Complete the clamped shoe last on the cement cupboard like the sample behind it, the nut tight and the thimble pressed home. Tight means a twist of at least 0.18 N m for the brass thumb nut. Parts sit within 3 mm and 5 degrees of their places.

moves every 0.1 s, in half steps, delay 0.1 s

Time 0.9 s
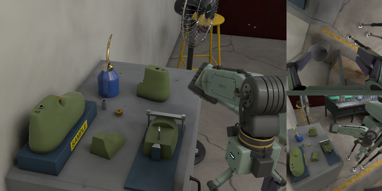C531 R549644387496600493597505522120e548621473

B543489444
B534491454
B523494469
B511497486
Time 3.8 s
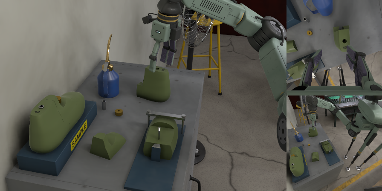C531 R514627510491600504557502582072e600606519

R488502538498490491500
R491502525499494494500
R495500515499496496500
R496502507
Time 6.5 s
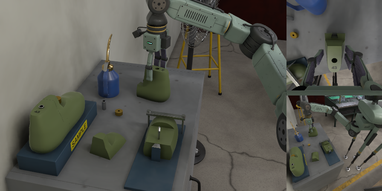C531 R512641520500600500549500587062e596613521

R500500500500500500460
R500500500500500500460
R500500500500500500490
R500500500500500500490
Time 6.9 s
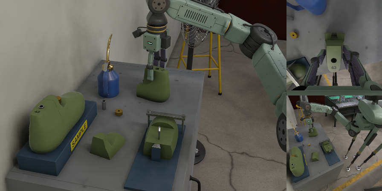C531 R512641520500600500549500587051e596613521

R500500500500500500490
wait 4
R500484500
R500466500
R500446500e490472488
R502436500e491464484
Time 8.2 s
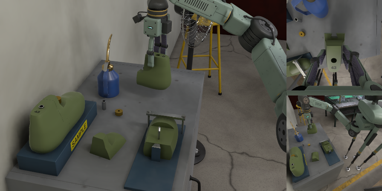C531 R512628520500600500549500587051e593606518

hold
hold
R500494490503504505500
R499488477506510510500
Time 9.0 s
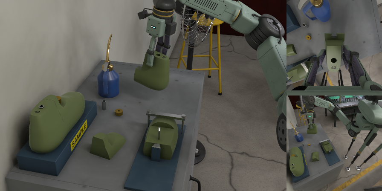C531 R512623509485598510563502578051e603602517

R503466411499536524500e522466482
R501470408492538517500e493478486
R501472410486538507500e468484489
R502476406482540500500
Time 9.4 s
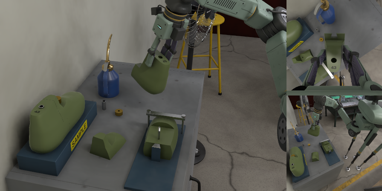C531 R512616489473595516581514557051e602596514

R501478408483540494500e450470475
R502480406482540490500e440474473
R500482404482540488500e432480473
R502482404484542488500e433482469
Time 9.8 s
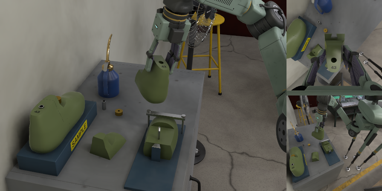C531 R513612468482598510595515527051e590590508

R502482404486540489500e432484465
R502482406486540487500e430492466
R502486416488536487500e431498469
R503490431492532490500e443502471
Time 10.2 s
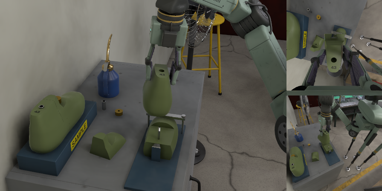C531 R513609450492600504600508500051e578588502

R501496449493524492500e460502479
R499500465495516495500e474502486
R500506482497510497500
R500512492
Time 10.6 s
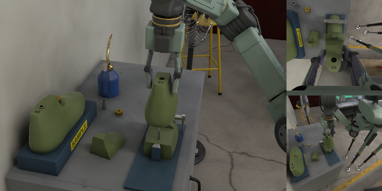C531 R514608437499600500598501480051e568588497

R501510496500502498500
R500508498
hold
hold
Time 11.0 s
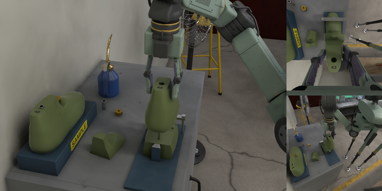C531 R514611437500600500598500478051e568589497

hold
R517502506
R536508512
R565518520
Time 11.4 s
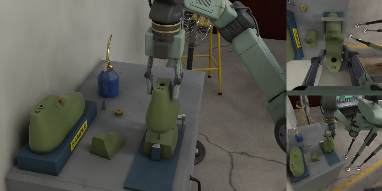C531 R516612437500600500598500478051e571590500

R591528522e565524551
R609534517e573524549
R613534506e567524541
R600532481e546510522
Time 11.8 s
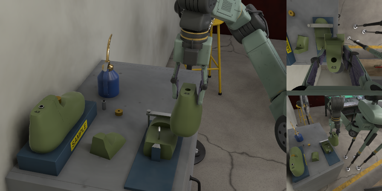C531 R534618441499600500598501478051e582594508

R585530455503498497500e526490502
R558520429e478478479
R529512412e422484463
R496504415500500498500e394494452
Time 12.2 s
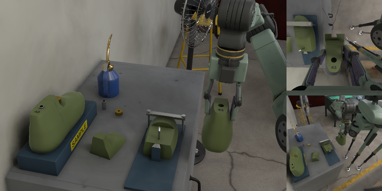C531 R553625430500600502598501479051e581592507

R466498429e396502449
R431490452e420500452
R402486473e425514457
R384484495500500502500e426530466
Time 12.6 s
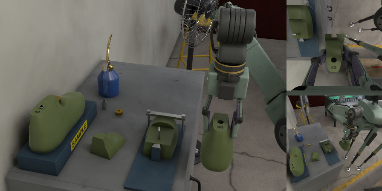C531 R545624417501600503598499479051e566592499

R379486509e443524471
R390488515e462512475
R411492515502500502500e484498480
R434498512e493492486
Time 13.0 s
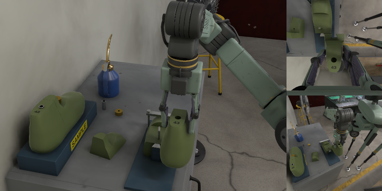C531 R518622418501600503598499479051e552597491

R455502511e493498492
R476508505e496504499
R489516502e498508502
R496514501e499506504
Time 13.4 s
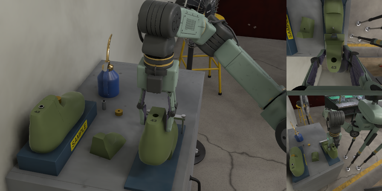C531 R510624420501600503598500479051e551598490

R498508500
hold
hold
R502498500
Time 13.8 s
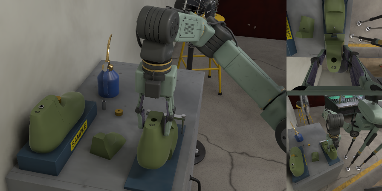C531 R509626420500600503598500479051e551598491

hold
hold
R500498500502500498500
R500500500
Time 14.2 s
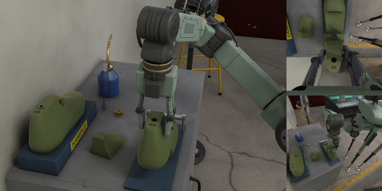C531 R509626420501600503598500479051e551598491

R500502498
R502502500
R502504500
R500506500
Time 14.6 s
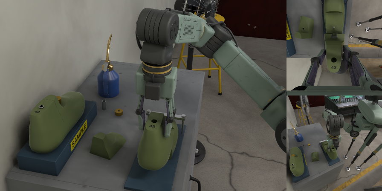C531 R509627420501600504598500479051e551598491

hold
hold
hold
R502508500
R502520500
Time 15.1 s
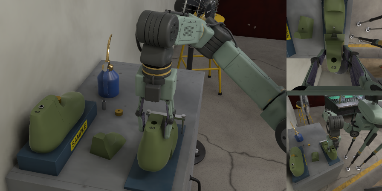C531 R509628420501600504598500479051e551599491

R500528500
R500530500
R500528500e501508506
R500522500
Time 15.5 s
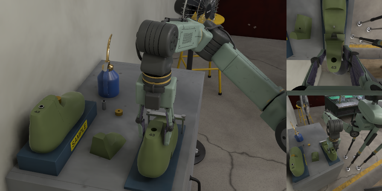C531 R509634420501600504598500479051e550602492

R500514500
R500512500
R500508500
R500504500
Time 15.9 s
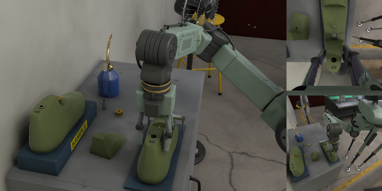C531 R509638420501600504598500479051e550604493

hold
hold
R500500500500500500515
R500500500500500500514
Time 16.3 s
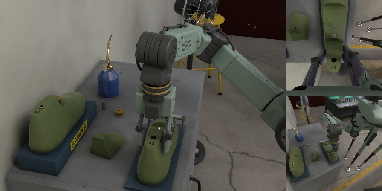C531 R509639420501600504598500479051e550604494

hold
hold
R500498500
R500484500
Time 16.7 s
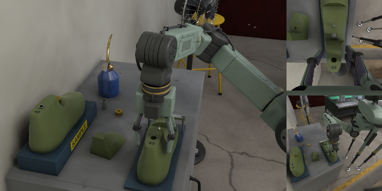C531 R509639420501600504598500479065e550604494

R498464500500500500529
R490444508499502506500
R480430518497506516500e522470501
R459442536495510523500e532480515
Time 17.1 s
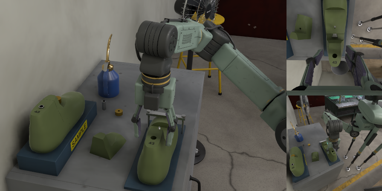C531 R508629421498600503597503477074e552599493

R438462552494512529500e531498527
R424496559495514523500e518516529
R417528564496516511500e502526521
R420556556497516495500
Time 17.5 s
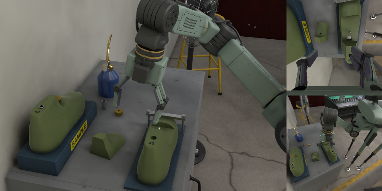C531 R496623431481598500593518469094e556600497

R433568547498514483500
R448564534498510479500
R462552525500506482500
R476536515501504486500
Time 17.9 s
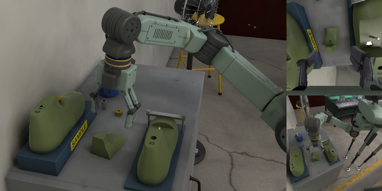C531 R481635442491600499591508459094e550608496

R483524511500502490500
R490514506501502496500
R493510503500502498500
R498504502e502494498
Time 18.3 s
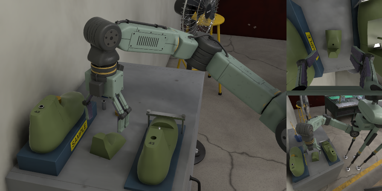C531 R477641444499600500590500457094e546611494

hold
hold
hold
R500520502
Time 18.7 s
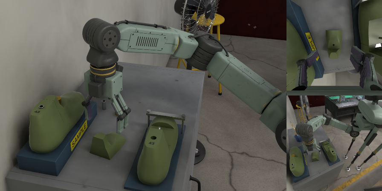C531 R477642444500600500590500457094e547610494

R500540502
R502556502
R502566502
R502560502e501524513
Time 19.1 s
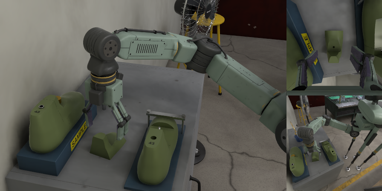C531 R477651445500600500590500457094e547617497

R500546502500500500490
R500532502
R500518500
R500508500
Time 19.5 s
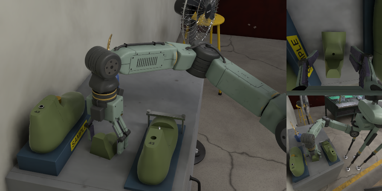C531 R477661445500600500590500457084e547620499

hold
hold
R500500500500500500460
R500500500500500500460
R500500500500500500460
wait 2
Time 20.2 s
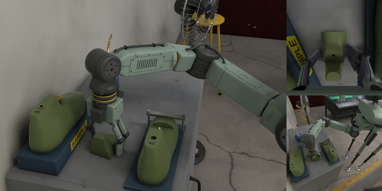C531 R477661445500600500590500457084e547620499

R500500500500500500460
R500500500500500500460
R500500500500500500490
R500496500500500500490
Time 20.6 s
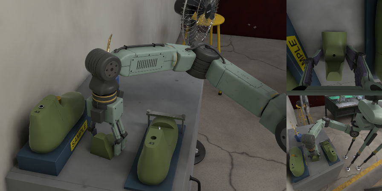C531 R477661445500600500590500457071e547620499

R500482500500500500490
R500466500
R500448500
R500440500e499466485
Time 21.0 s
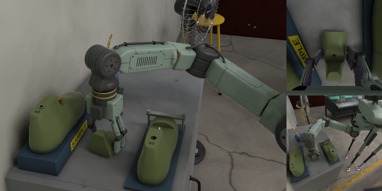C531 R477656445500600500590500457071e547617497

R500454500
R500472500
R500488500
hold
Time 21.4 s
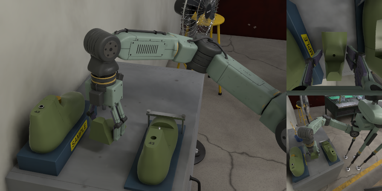C531 R477648445500600500590500457071e547613496

hold
hold
R508486502501498506500
R518466504501496513500
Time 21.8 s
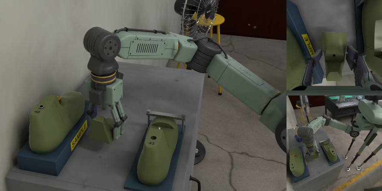C531 R477647445499600500590500457071e547613496

R535436508504494521500
R550416507502492527500e562460534
R569408503502488521500e565458530
R586412498504486511500e557462520
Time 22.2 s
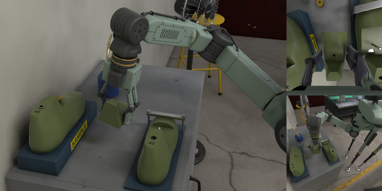C531 R488630447480598501591519464071e560605503

R590440489503484497500e539474510
R590470481499484484500e522484505
R582506473498486473500
R566536469499488469500
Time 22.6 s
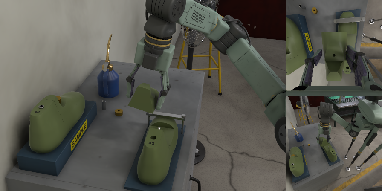C531 R506621444485599500595514473071e566602505

R540548474499492477500
R516546481499496487500
R504538489
R500532492e497510503
